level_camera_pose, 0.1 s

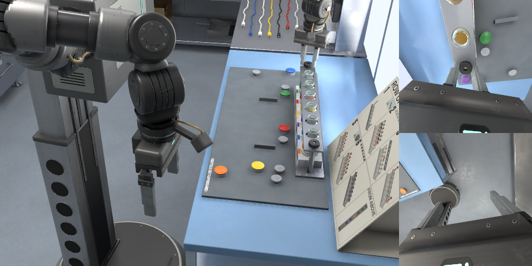R -69 596 672, 0 100 0, -28 0 -96, 110. L 381 789 1543, 0 100 0, -87 0 49, 29. Base. Camera 915, 0 58 82, 100 0 0
R483649418500600500472500404110 L595697636500600500413500549029 B500500500

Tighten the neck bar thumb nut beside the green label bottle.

L595697636500600500413500549044
